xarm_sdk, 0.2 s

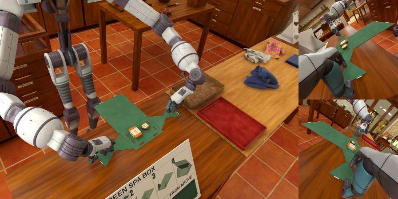R 670 -182 22, -1 10 -99, 0 99 10, 28, tips 24 25 133, 25 92 135, 8 54 93. L 652 325 20, 0 -10 -100, -7 99 -10, 28, tips 24 -24 133, 24 -92 135, 9 -54 93. Base. Camera 1220 -461 968, -52 52 -68, 64 76 9
right.set_servo_cartesian([670.1, -181.9, 22.2, 174.1, -0.4, -179.8])
right.set_gripper_position(201)
right.move_thumb(24.0, 24.5, 133.1)
right.move_index(24.6, 91.9, 134.9)
right.move_middle(8.2, 54.0, 92.9)
left.set_servo_cartesian([651.7, 324.7, 19.7, -174.4, -0.4, -175.8])
left.set_gripper_position(203)
left.move_thumb(24.1, -24.4, 133.4)
left.move_index(24.5, -92.1, 135.0)
left.move_middle(8.6, -54.2, 93.1)
base.move(0.0, 0.0, 0.0)

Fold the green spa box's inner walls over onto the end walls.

right.set_servo_cartesian([668.8, -183.4, 12.2, 174.1, -0.4, -179.8])
right.move_thumb(24.1, 25.0, 133.3)
right.move_index(24.2, 91.3, 135.1)
right.move_middle(8.3, 54.1, 93.1)
left.set_servo_cartesian([649.6, 325.3, 12.7, -174.4, -0.4, -175.8])
left.set_gripper_position(205)
left.move_thumb(24.1, -24.5, 133.3)
left.move_index(24.4, -92.2, 134.9)
left.move_middle(8.2, -54.1, 93.5)
base.move(0.0, -0.1, 0.0)
